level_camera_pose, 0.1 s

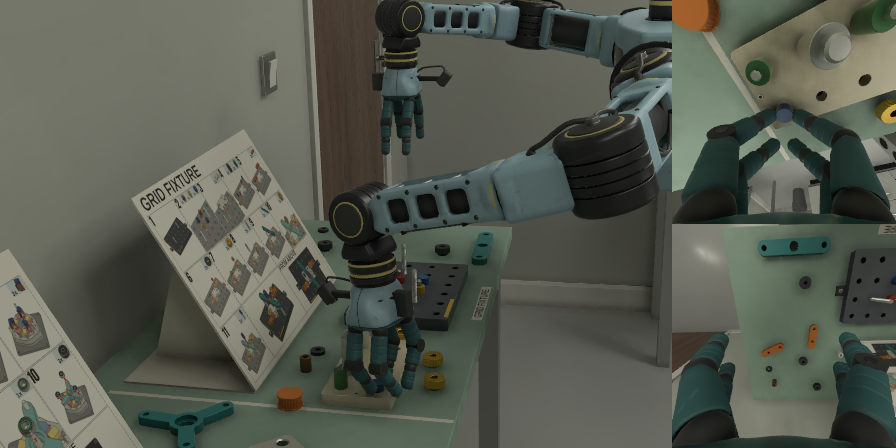R 105 393 1743, 0 100 0, -27 0 -96, 112, tips 19 -66 131, 19 66 131, -19 66 131, -19 -66 131. L 41 562 1109, 10 99 -8, 62 0 78, 14, tips 19 16 131, 19 -15 131, -19 -12 130, -19 12 130. Base. Camera 596, -1 30 95, 100 5 0
R526598686500600500473500404112t500500500i500500500m500500500r500500500 L510640527510599492562500578014t500500500i500500500m500500500r500500500 B500500500

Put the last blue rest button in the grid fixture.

L510638527510599492562500578000t500493497i500513495m500510495r500490496
